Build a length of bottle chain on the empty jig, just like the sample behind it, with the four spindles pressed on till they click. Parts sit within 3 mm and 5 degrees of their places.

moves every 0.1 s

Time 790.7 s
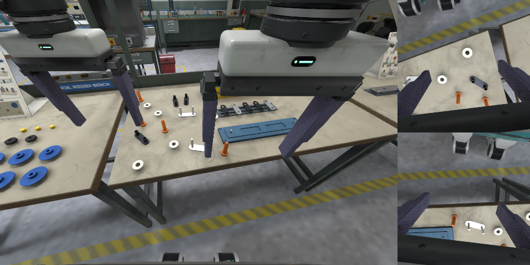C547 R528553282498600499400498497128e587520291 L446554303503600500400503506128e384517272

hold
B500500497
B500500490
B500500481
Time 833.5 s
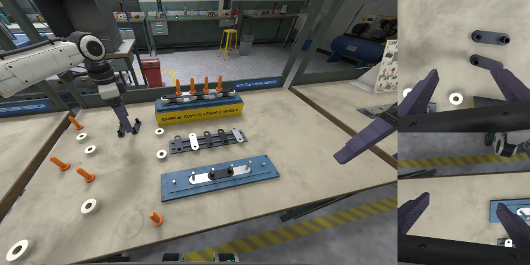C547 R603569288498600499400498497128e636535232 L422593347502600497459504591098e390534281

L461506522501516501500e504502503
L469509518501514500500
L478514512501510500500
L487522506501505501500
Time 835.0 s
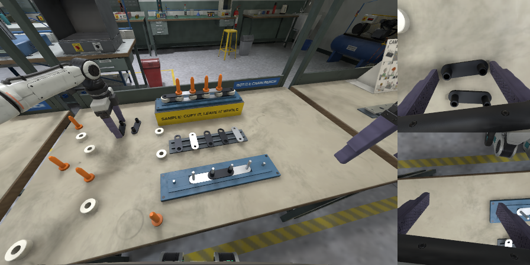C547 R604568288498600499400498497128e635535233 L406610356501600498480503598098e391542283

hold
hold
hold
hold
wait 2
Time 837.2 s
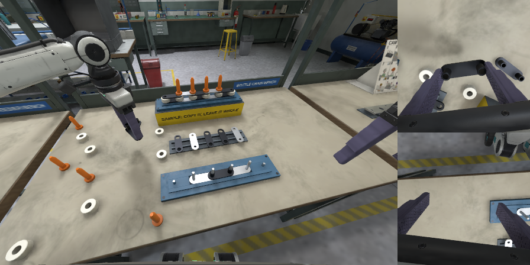C547 R604568288498600499400498497128e636534233 L438589329502600499427502569079e386532278

L533497474499482499500e505497504
L532497476499482499500
L533497475499483499500
L534497474499483500500
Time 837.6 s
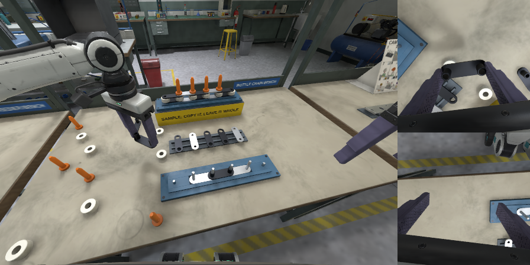C547 R604568288498600499400498497128e636535233 L453588317503600499412503547079e389531280

L533497474500482500500
L531497474500482500500
L531496474499482499500
L533496474499482499500e518491511
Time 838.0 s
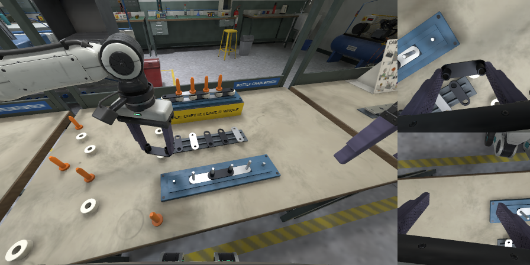C547 R604568288498600499400498497128e636535233 L468587306503600500402503521079e396529285

L532496474500482500500e521489511
L530497474500483500500e521491510
L528499476499484499500
L525500479499485499500
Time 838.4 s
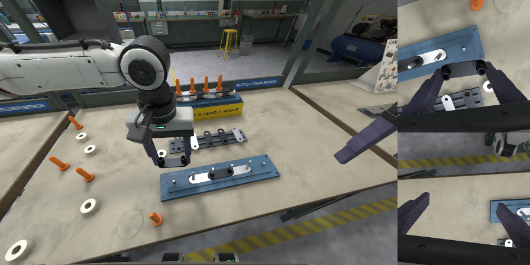C547 R604568288498600499400498497128e635535233 L481586295502600500400503496079e405525290

L520504483500489500500
L514508489500493500500
L508510494500496499500
L503511497
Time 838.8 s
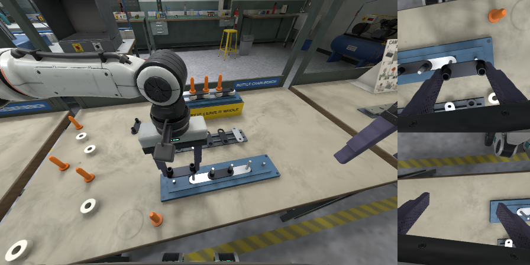C547 R603568288498600499400498497128e635535233 L487590290503600501401503486079e411525292

L501509499
L500506500
L500504501
hold
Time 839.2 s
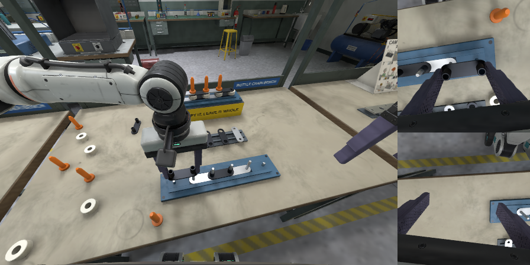C547 R603568288498600499400498497128e635535233 L487593290503600501401503486079e411527293

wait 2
L500500501
L500501501
L500502501
L500503500
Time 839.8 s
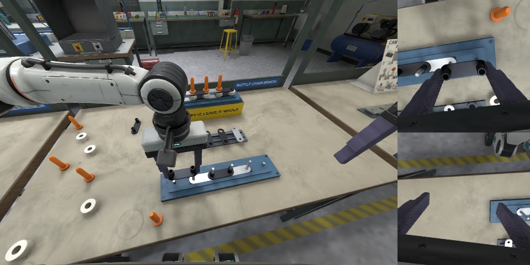C547 R604568288498600499400498497128e636535233 L487593291503600501401503486079e411527293

L500504500
L500503499
L500502500
hold
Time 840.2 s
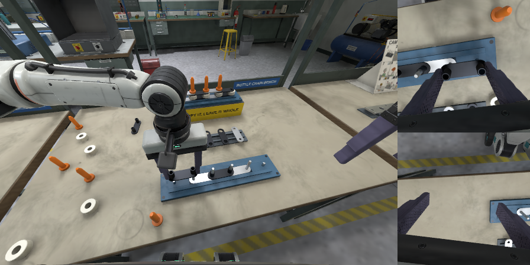C547 R604568288498600499400498497128e636535233 L487595291503600501401503486079e411528293

L500500500
hold
hold
L500505500
L501510499
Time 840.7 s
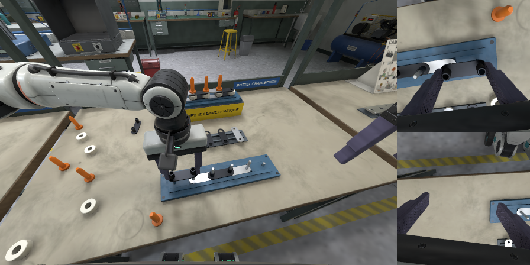C547 R604568288498600499400498497128e636535233 L487597291503600501401503486079e411529293

L501513499
L501512500500499500500
L501509500
L501506499
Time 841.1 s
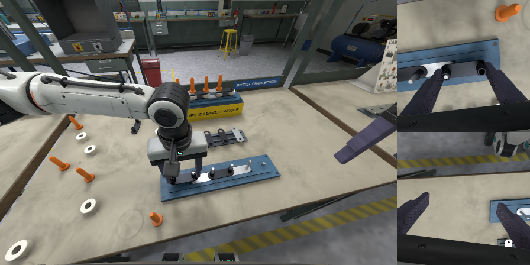C547 R604568288498600499400498497128e636535233 L487601291503600501401503485079e412531294

L500505500
L500505501
hold
L501501500
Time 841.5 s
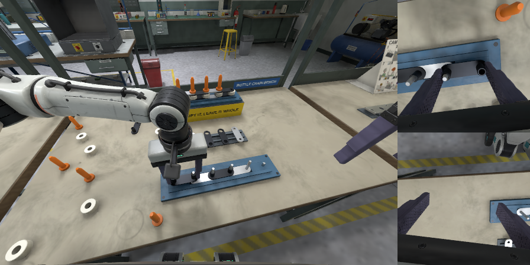C547 R604568288498600499400498497128e636535233 L487603291503600501401503485079e412532294

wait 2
L501501500
L500503500
L500505500
L500505500
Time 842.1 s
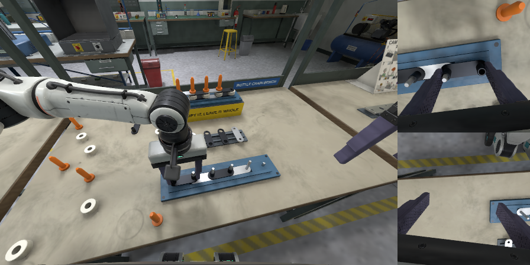C547 R604568288498600499400498497128e636535233 L487604291503600501401503485079e412533294

L500504500
L500503501
hold
hold
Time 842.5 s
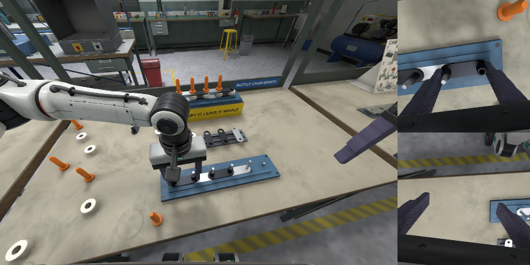C547 R603568288498600499400498497128e636535233 L487606291503600501401503485079e411534294

L500501500500500500519
hold
hold
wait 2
L500500500
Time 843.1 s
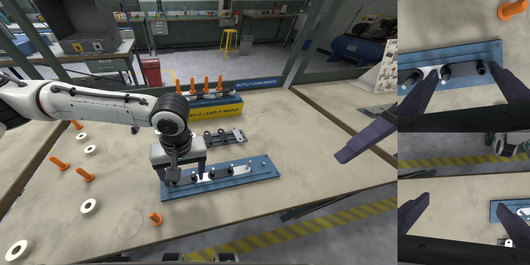C547 R604568288498600499400498497128e636535233 L487606291503600501401503485098e412534294

hold
hold
L499495500
L499490500
L499482501e499487498
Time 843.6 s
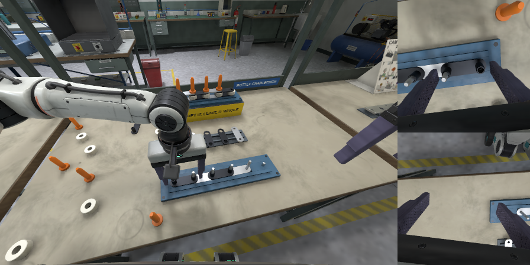C547 R604568288498600499400498497128e636535233 L487603291503600501401503485098e411533294

L499475501
L498471502500499500500
L496471503500498500496
L491477507500495500500
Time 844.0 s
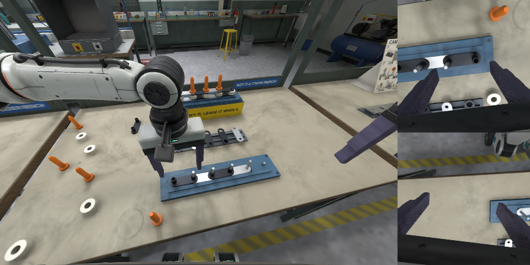C547 R603568288498600499400498497128e635535233 L486590292503600501402503483098e410526292

L487486512500491500490
L481495519500487501500
L476499525500484501486
L473502527500482500500
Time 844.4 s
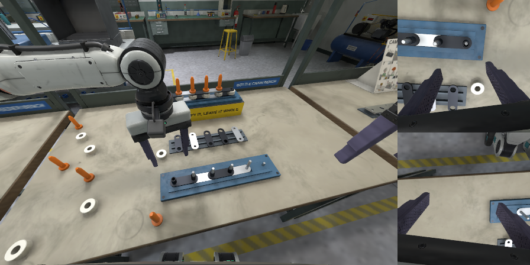C547 R603568288498600499400498497128e635535233 L477588301502600502407503462083e403525289

L472503526500482500494
L472502526500482500500e484500491
L473502527500482500494
L473503526500482500500
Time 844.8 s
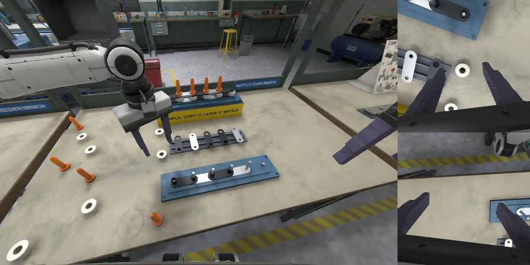C547 R603569288498600499400498498128e636535233 L465590314503600502421503438071e396527285

L473504525500482501494
L472503526501482501500
L471503527501482500494
L471503527500482500500
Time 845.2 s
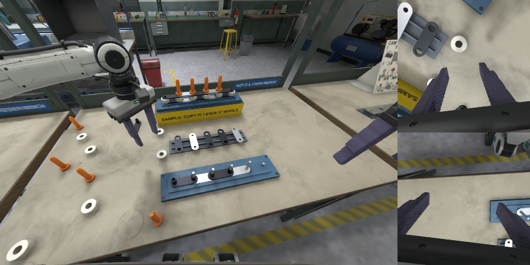C547 R604569288498600499400498497128e636535233 L453591326502600502442503419059e391529282

L472502527500482501494
L473502527501483501500
L473503527501483500495
L472503526500482500500e501499500
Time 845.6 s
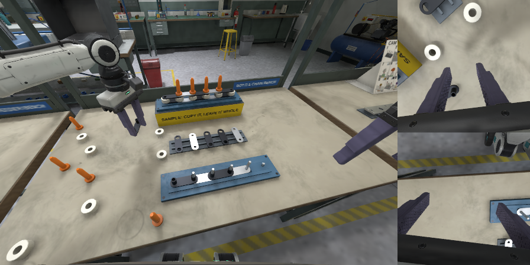C547 R604569288498600499400498497128e636535233 L441593338501600502466502406048e390530281

L472502526500482500494
L473502525501482501500
L474504524501483501497
L478510521501486500500
